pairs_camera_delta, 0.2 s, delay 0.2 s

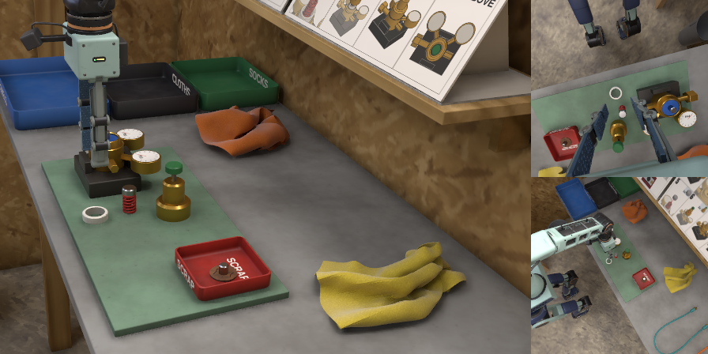R -264 -50 1122, -7 89 45, -44 -43 79, 52. Camera 609, 7 -89 -44

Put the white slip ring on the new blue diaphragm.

position x=-5 y=+69 z=+22 rotation rx=-0.3 ry=-0.1 rz=+0.2
